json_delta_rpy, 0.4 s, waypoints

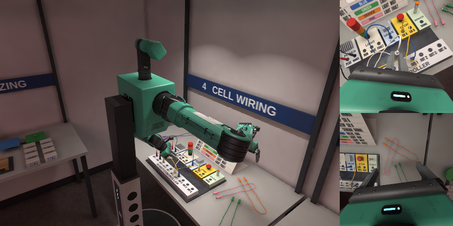R 434 -456 337, 34 8 -94, 22 -98 0, 110. L 237 -39 163, 65 -23 -73, -54 -81 -22, 12. Base. Camera -509 -1103 1089, 50 76 -42, 83 -55 -1

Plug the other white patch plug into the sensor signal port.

{"right": {"position": {"x": 0.3, "y": 0.1, "z": -0.3}}, "left": {"position": {"x": 82.4, "y": -130.7, "z": -7.3}, "rotation": {"roll": -14.9, "pitch": -3.8, "yaw": 2.8}, "grip": 0.06}, "base": {"forward": -0.1, "left": 0.0, "turn_left": 0.0}}
